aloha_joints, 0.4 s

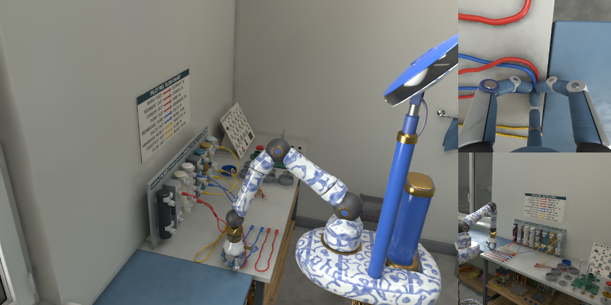R joints 11 53 25 110 -47 28 -13, 483 67 4, 0 -1 -100, 50 87 -1, 6, tips 0 -13 132, 9 5 133, -8 5 134. Torso joints 594. Base. Camera 175 1328 1158, 24 -87 -43, -96 -27 2
[0.191, 0.928, 0.434, 1.911, -0.815, 0.494, -0.218, 0.04, 0.000, -0.013, 0.132, 0.009, 0.005, 0.133, -0.008, 0.005, 0.134, 0.594, 0.000, 0.000, 0.000]

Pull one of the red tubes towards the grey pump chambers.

[0.193, 0.924, 0.438, 1.912, -0.812, 0.498, -0.221, 0.02, 0.000, -0.013, 0.132, 0.005, 0.003, 0.133, -0.006, 0.004, 0.132, 0.594, 0.000, 0.000, 0.000]
